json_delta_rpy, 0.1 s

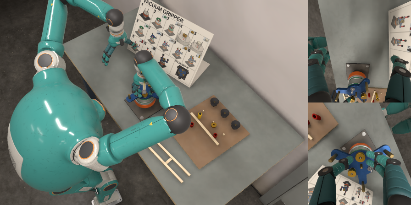R 385 -26 155, 0 0 -100, -89 45 0, 30, tips 0 -24 145, 12 23 147, -12 23 146. L 384 218 164, -1 0 -100, 100 9 -1, 126, tips 0 84 140, 12 -83 141, -12 -83 141. Base. Camera 63 -672 1284, 25 44 -86, 87 -50 0

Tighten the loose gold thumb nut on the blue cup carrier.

{"right": {"rotation": {"roll": 0.0, "pitch": 0.0, "yaw": 3.7}}}
